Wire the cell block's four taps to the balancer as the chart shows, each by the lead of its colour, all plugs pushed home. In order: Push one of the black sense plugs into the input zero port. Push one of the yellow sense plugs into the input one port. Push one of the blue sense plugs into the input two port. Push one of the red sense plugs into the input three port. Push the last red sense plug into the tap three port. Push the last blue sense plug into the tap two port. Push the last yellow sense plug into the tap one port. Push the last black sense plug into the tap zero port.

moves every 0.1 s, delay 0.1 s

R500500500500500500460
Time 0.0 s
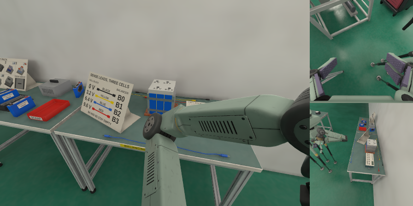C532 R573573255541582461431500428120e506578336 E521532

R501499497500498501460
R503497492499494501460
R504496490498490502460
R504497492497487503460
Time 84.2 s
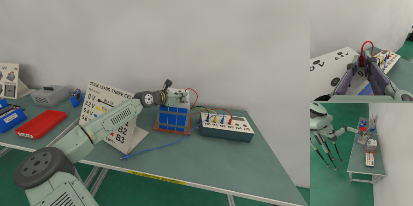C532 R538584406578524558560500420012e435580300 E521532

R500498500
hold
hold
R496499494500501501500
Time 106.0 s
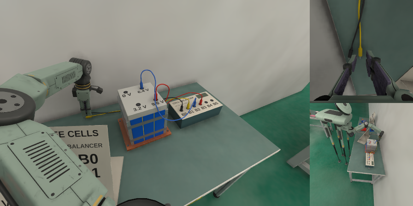C541 R410625379481598491532497405026e427549296 E485541

hold
hold
R505510502e497509501
R508520503500500501500e494518502
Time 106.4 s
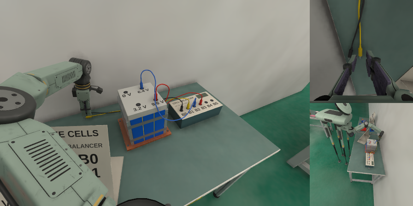C541 R410625379481598491532497405026e427548296 E485541

R506523502
R502518501
R501510500
hold
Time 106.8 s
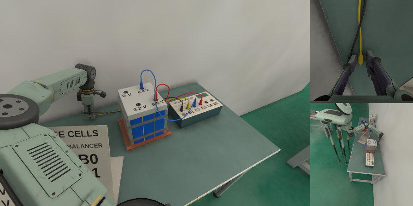C541 R412633379481598491532497405026e426554297 E485541

hold
R500502500501501500474
hold
R500502500500500500500
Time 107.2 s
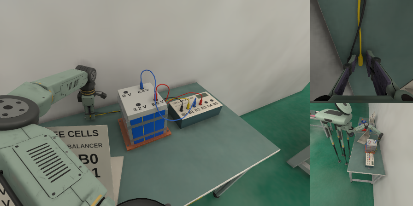C541 R413633379480598491531498405024e425554297 E485541

hold
R500501501
hold
hold
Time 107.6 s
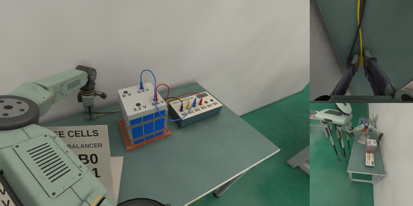C541 R413634379481598491531497405012e425554297 E485541

hold
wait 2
R501487502
R504473505500500499500
R508458508501501498500
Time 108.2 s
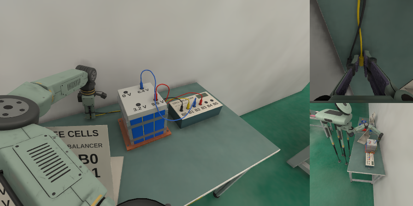C541 R413632380481598491531497405012e426553297 E485541

R511452509500502498500e506491502
R516448509500503497500e506492503
R520451507500504495500e508488503
R523453504501506493500e509483502
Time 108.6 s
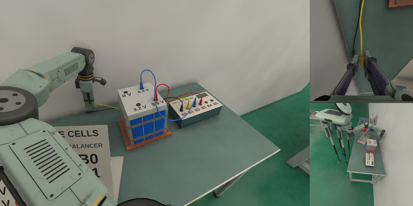C541 R418613383484598493529498404012e428549297 E485541

R526452502502508491500
R529456499502509488500
R530459497501510486500
R528465495501511485500
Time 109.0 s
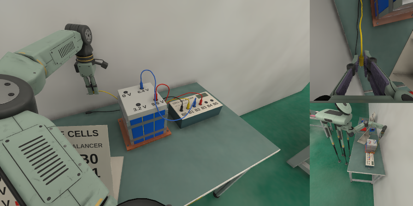C541 R429593384496600496518497402012e431542297 E485541

R528470494501512485500
R526474492501512485500
R525478491501512485500
R523481491501512485500
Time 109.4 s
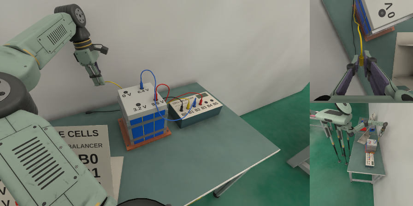C541 R440579382516599497500497400012e431540296 E485541

R522484491500512485500
R521486491500511485500
R521487490499511485500
R520488490499512485500
